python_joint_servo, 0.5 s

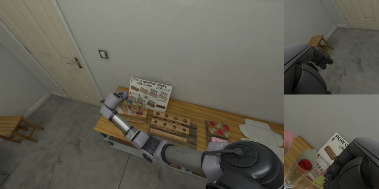R joints 32 -9 71 -43 -79 58, 631 -294 357, 6 -7 -100, 56 -82 9, 0, tips 14 39 125, 21 52 126, 5 52 126, -11 41 61, -27 39 55. L joints 0 22 116 18 -78 10, 476 359 333, 0 0 -100, -100 0 0, 96, tips 15 12 123, 26 -105 124, 5 -106 125, -16 -106 122, -40 -102 103. Torso joints 677. Base. Head -48 52. Camera 210 -56 1024, 41 -46 -79, -74 -67 0
right.servo_j([0.558, -0.150, 1.233, -0.749, -1.383, 1.010])
right.gripper.move(0.000)
right.move_thumb(0.014, 0.039, 0.125)
right.move_index(0.021, 0.052, 0.126)
right.move_middle(0.005, 0.052, 0.126)
right.move_ring(-0.011, 0.041, 0.061)
right.move_little(-0.027, 0.039, 0.055)
left.servo_j([0.007, 0.384, 2.020, 0.312, -1.355, 0.167])
left.gripper.move(0.096)
left.move_thumb(0.015, 0.012, 0.123)
left.move_index(0.026, -0.105, 0.124)
left.move_middle(0.005, -0.106, 0.125)
left.move_ring(-0.016, -0.106, 0.122)
left.move_little(-0.040, -0.102, 0.103)
torso.move(0.677)
base.move(0.000, 0.000, 0.000)
head.move(-0.839, 0.908)

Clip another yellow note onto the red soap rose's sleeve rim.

right.servo_j([0.697, -0.141, 0.951, -0.758, -1.285, 1.122])
right.move_thumb(0.015, 0.043, 0.123)
right.move_index(0.021, 0.049, 0.125)
right.move_middle(0.005, 0.050, 0.125)
